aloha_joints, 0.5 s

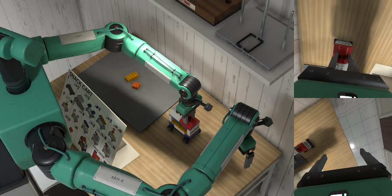R joints 97 55 -94 83 -87 92 -152, 653 -413 321, 0 0 -100, 0 -100 0, 110. L joints 82 0 -101 63 86 -77 -7, 643 -88 133, 1 1 -100, -95 -31 -1, 33. Torso joints 729. Base. Camera 116 -1002 1580, 22 59 -78, 90 -42 -6
[1.426, -0.004, -1.755, 1.102, 1.509, -1.340, -0.127, 0.30, 1.685, 0.960, -1.633, 1.449, -1.512, 1.609, -2.654, 1.00, 0.729, 0.000, 0.000, 0.000]

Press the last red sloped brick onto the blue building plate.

[1.410, -0.021, -1.784, 1.060, 1.529, -1.315, -0.151, 0.30, 1.684, 0.952, -1.633, 1.434, -1.511, 1.611, -2.661, 1.00, 0.728, 0.000, 0.000, 0.000]
